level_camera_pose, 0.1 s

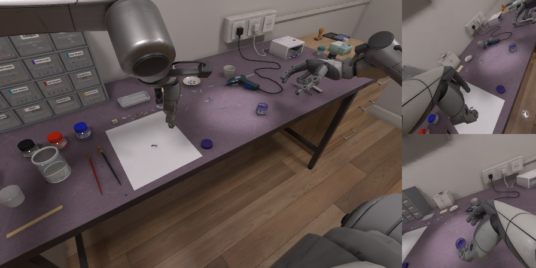R 310 357 638, -80 57 -20, -25 -1 97, 65, tips 12 10 134, 25 91 136, 7 92 135, -11 43 71. L -67 304 401, 0 100 1, 4 1 -100, 30, tips 13 -19 134, 17 -82 135, 6 -47 80, -11 -43 71. Camera 1229, 0 68 73, 100 0 0
R577589409420557480475499597065t500500500i500500500m500500500r500500500 L483576350500600501504501400030t500500500i500500500m500500500r500500500

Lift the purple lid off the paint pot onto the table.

L475572344500600500504500400030t500501500r500500499
